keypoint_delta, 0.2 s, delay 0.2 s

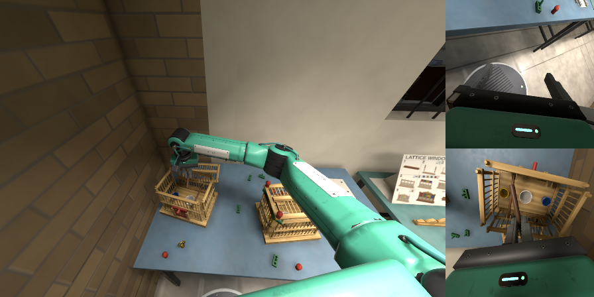R -162 549 455, 1 100 -1, -100 0 -8, 8. L -25 723 -28, 60 69 41, 75 -32 -57, 110. Base. Head -10 40. Camera 811, 0 65 76, 100 0 0

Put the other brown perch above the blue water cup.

R424535515490500497507500512 L499500500501500500501500500 B500500500
